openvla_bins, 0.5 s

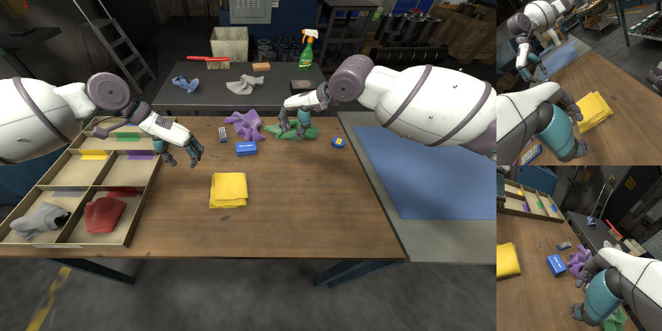R 155 -123 667, 0 64 76, -64 -59 49, 33, tips 21 32 153, 30 85 155, 5 85 154. L -209 -13 595, -1 64 77, -100 1 -3, 40, tips 21 -28 153, 30 -88 154, 6 -88 155. Base. Head 0 50. Camera 1407, 0 -64 -77

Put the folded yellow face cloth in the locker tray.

145 114 146 128 134 137 77 128 126 128 128 129 128 128 129 128 200 141 144 128 131 131 86 128 128 128 128 128 128 128 128 128 128 128 128 128 128
